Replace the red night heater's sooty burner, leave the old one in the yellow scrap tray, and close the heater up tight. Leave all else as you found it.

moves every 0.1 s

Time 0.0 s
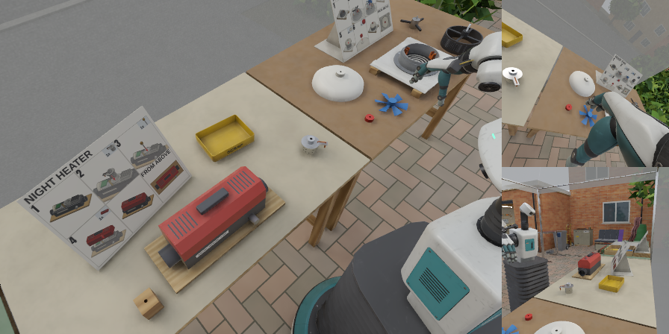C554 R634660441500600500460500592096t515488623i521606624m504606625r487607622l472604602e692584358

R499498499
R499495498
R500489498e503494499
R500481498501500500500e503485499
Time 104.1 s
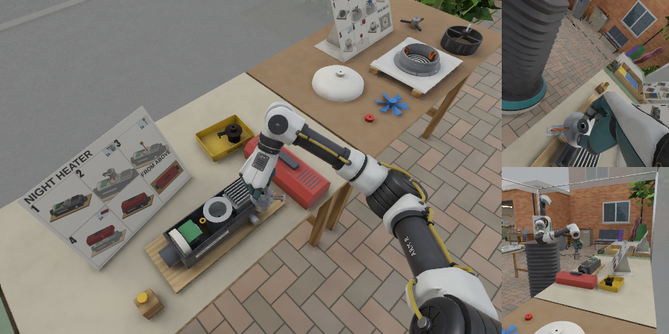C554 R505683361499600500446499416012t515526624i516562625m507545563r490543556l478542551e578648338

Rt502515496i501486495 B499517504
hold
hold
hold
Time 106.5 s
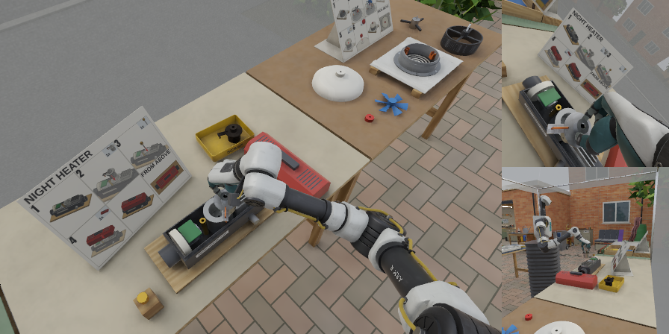C554 R480683361499600499414500552012t515526624i515562625m507545563r490543556l478542551e570667323

R486497501501539499500
R488497501501539499500
R489498501500539499500
R489498501500537499500
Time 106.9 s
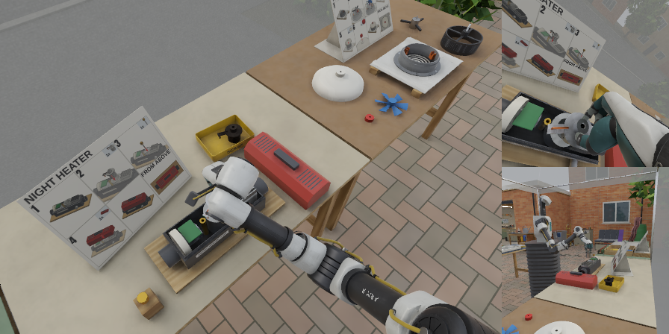C554 R475683362499600499453500588012t515526624i515562625m507545563r490543556l478542551e546679308

R490499502501533499500
R496502502501525499500
R502507501501515499500
R505512500501507500500
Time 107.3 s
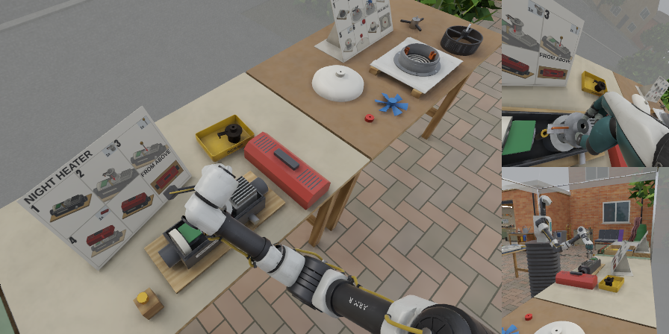C554 R473685364500600500482500598012t515526624i515562625m507545563r490543556l478542551e534679301

R504515499
R502510498
hold
hold
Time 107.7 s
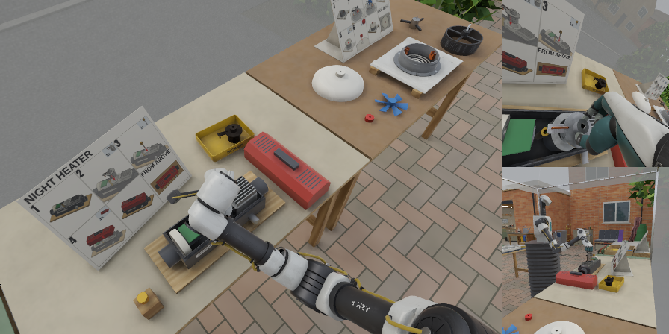C554 R474689364500600500482500598012t515526624i515562625m507545563r490543556l478542551e536681300

hold
R500498499
hold
hold
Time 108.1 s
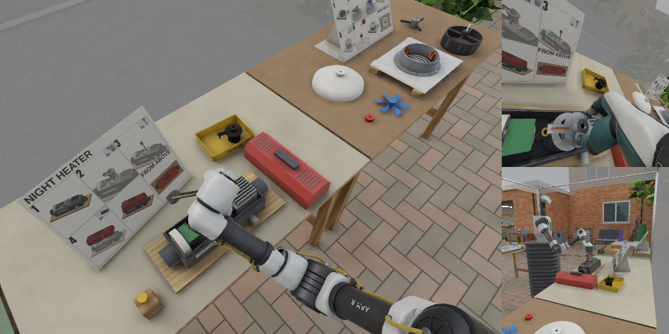C554 R474690364500600500482500598012t515526624i515562625m507545563r490543556l478542551e536681300

hold
R499500500500497500500
R498504501500494500500
R499513501500495500500
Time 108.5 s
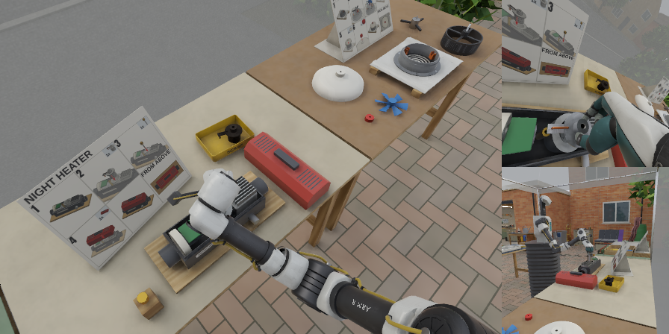C554 R473691364500600500479500598012t515526624i515562625m507545563r490543556l478542551e536681300

R500521499
R501524499500499500500
R500520499t500516496i502486496
R500514499
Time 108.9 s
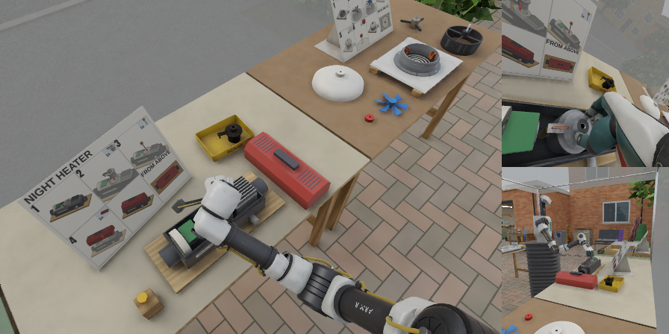C554 R473700365500600500476500597012t515526624i515562625m507545563r490543556l478542551e539683298

R500508498
R500503498
hold
hold
Rt501507498i502492498
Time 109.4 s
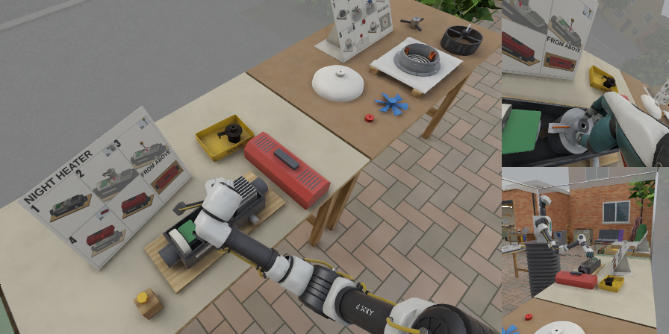C554 R473703365500600500476500597011t514527624i515563625m507545563r490543556l478542551e540684297

R501497498t500499500i500499500
R501496498t500498500i500502500
R501495498t500496500i500504500
R502489498t500490500i500512499m500500502r500499502l500499501
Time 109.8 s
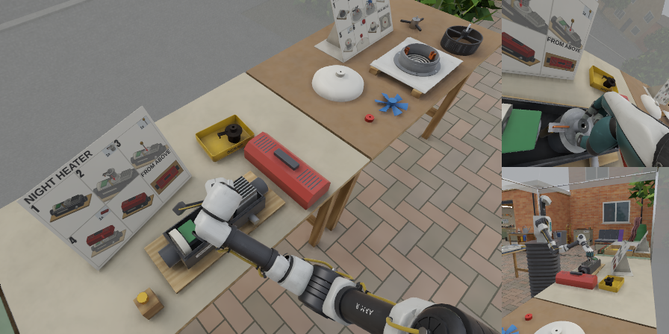C554 R473702364500600500476500597016t514524624i515567626m507545563r490543556l478541551e540684297

R501483498t501491500i500513499m500499506r500498504l501497503
R498478494500496500500t501495501i500508500m500500507r500499503l501498505
R492477486500489500500m500500506r500499506
R482483470500478500500m499500506
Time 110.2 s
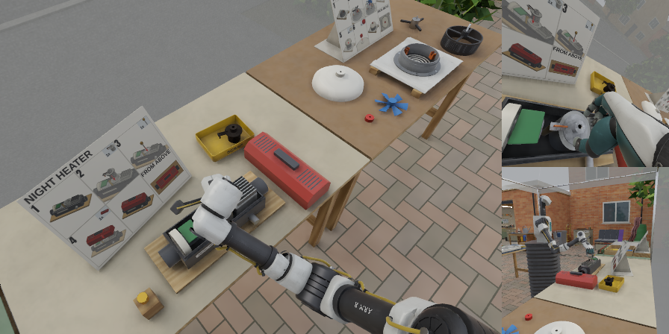C554 R471694361500600500467500594028t515517625i515577625m507544570r490541562l479539556e539683298

R473491456500468500500i500499500r500499505l500501503
R468497450500462500500r500500502
R468498451500461500500m500500501r500500502l500500502
R467499450500461500500l500500501
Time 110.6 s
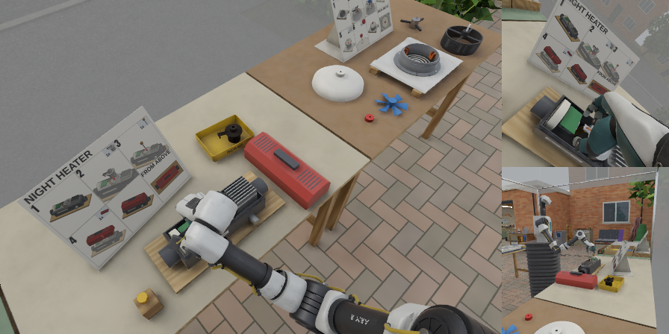C554 R458693342500600500424500565028t515517625i515577625m506544574r490540565l478540558e534685290

R465500449500461500500l500500501
R464501449499461500500
R464501450499462500500
R465500449499461501500l501499501
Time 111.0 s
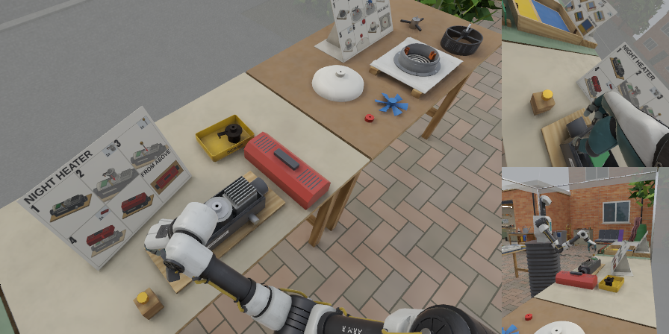C554 R444694321501600500401501516028t515517625i515577625m506544574r490540566l478540559e525684281

R467500450500461501500
R470499454500463500500
R473499460500466500500t500501499
R481504471499476500500t500506499i500495500l500500499
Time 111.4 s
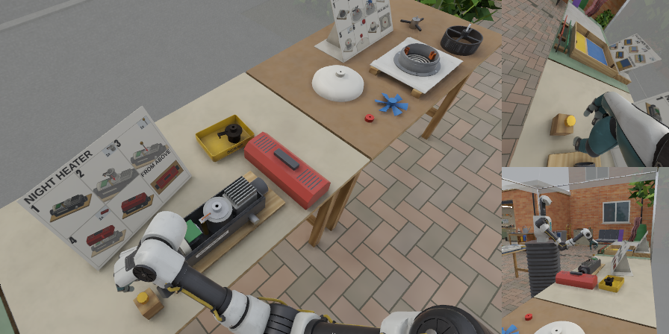C554 R431695304501600501406501466027t515518624i515577625m506544574r490540566l479539560e514678275

R489513483499486500500t500502500i500498500l500501500
R495524492t500506499i500494499r500500499l500500499
R498531498500498501500t500498500i500501500r500500501l500500501
R500529499i500501500r500500501
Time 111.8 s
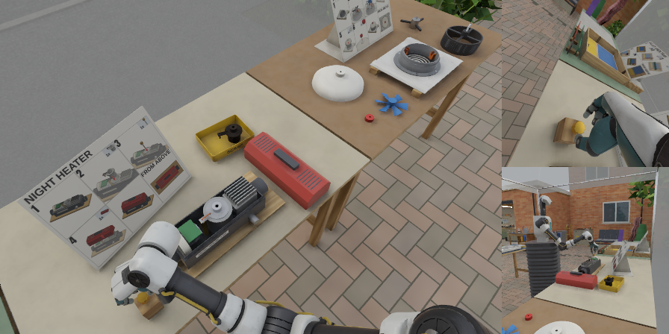C554 R429705301501600500409500459022t515522624i515573625m506544574r490540566l479539560e514678274

R500519499
R500509498
Rr500500499
hold
hold
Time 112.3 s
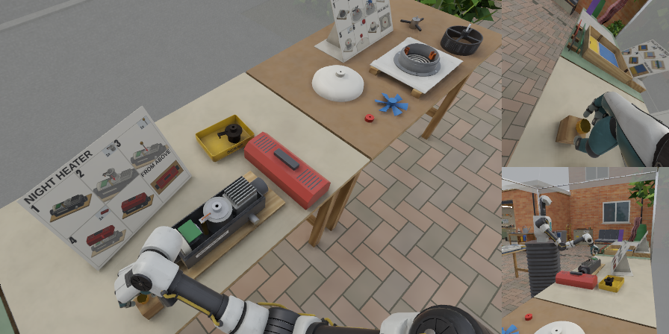C554 R429709301500600500409500459025t515519624i515574625m506544574r490540566l479539560e515679274

Rt500505500i500496500
hold
Ri500496500
Rt500503500i500496500
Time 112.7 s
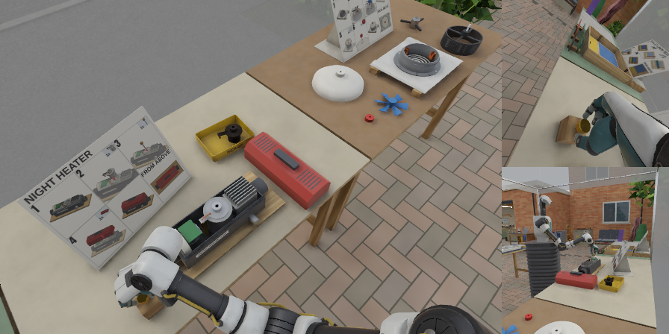C554 R429709301500600500409500459018t515524624i516571625m506544574r490540566l479539560e515679274

Rt500503500i500496500
Rt500503500i500496500
Rt500503500i500496500
Rt500503500i500496500
Rt499504500i499498500
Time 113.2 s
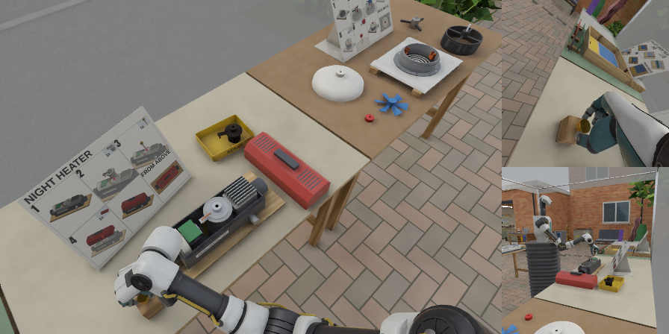C554 R429709301500600500409500459013t515527624i515566626m506544574r490540566l479539560e515679274

Rt500504499i500496499l500500499
Rt501508498i501491497m500500497r500500497l500500497
Rt501513496i502486496l501500497
Rm500500497r500500497
Rt501514496i502487496m500500497r500500497l501501497
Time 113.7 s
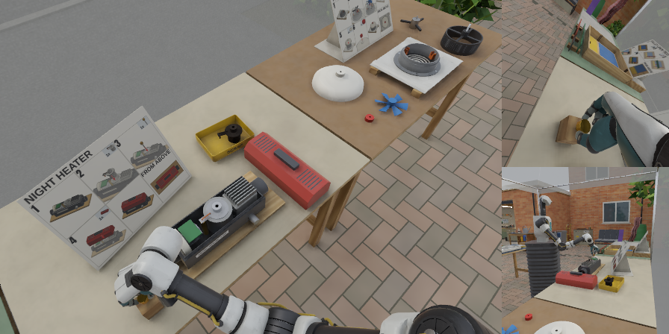C554 R429709301500600500409500459011t515528624i516565625m506544571r490540563l479539557e515679274

Ri502486496m500500497
Rm500500497r500500497l500500498
Rt501514496m500500497r500501497l500500498
R501493498t501515496m500500497l500500498
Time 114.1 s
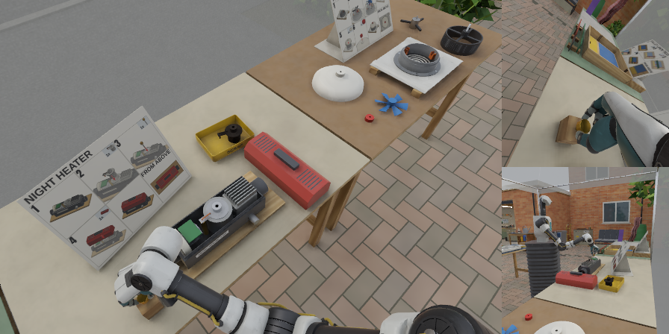C554 R429709301500600500409500459011t515529624i516565625m506544567r490540560l479540554e515679274

R501486498m500500497r500501497l500501498
R501471498m500500497l500501498
R501455499
R501444500t502514496i502485495m500501498r500501499l500501499
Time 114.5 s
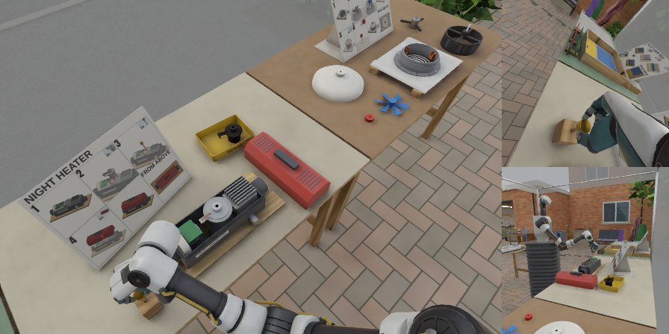C554 R429699301500600500409500459010t515529624i516565625m506544564r490541557l478541552e513677274

R501440500
R506445506
R513450517500499500500
R522464530500497499500
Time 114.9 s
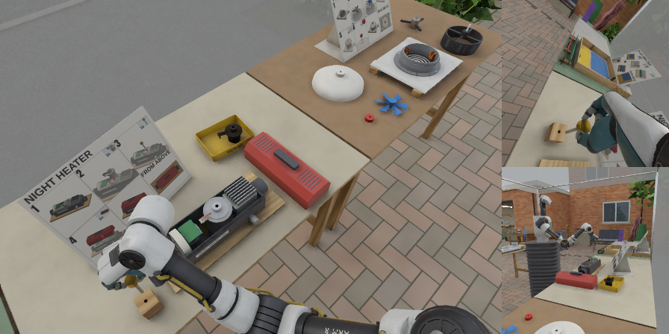C554 R431677304500600500409500458011t515529624i516564625m506545563r490542556l478542551e508671280

R530477540500496499500
R534489545499495499500
R534494546499495500500
R534496546500495500500
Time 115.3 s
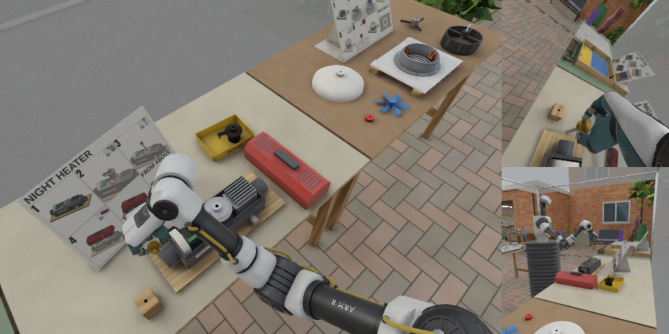C554 R442672320501600500412500453011t515529624i516564625m506545563r490542556l478542551e517668300

R535496545500496500500
R535496545500496500500
R535497546500495500500
R534498547500495500500
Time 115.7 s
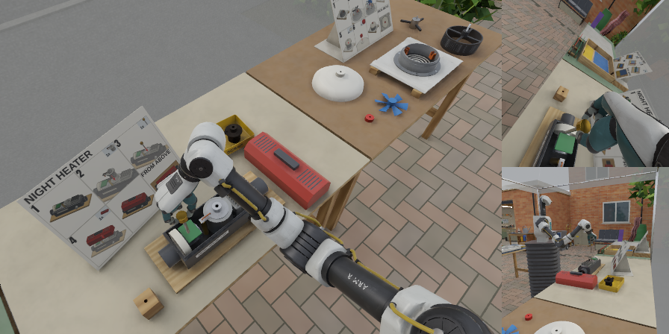C554 R458671342500600500415500447011t515529624i516564625m506545563r490542556l478542551e532663317

R533498547500496500500
R530498545500496500500
R527499540500496500500
R520505528500497500500
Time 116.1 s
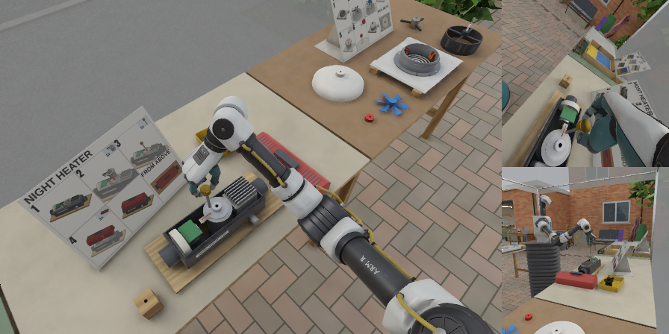C554 R471671360500600499419500442011t515529624i516564625m506545563r490542556l478542551e540655327

R511511514
R504512502
hold
hold
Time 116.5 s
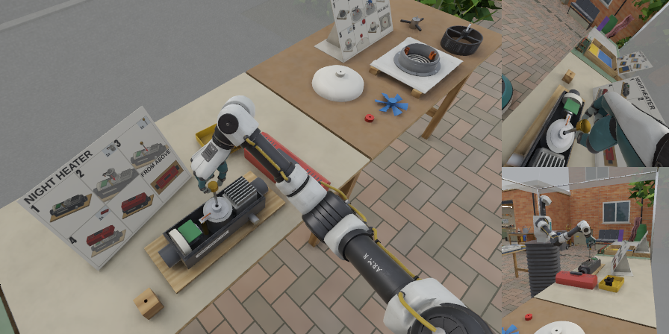C554 R473676364500600499419500441011t515529624i516564625m506545563r490542556l478542551e542655328

hold
hold
R501499499
hold
R500499498
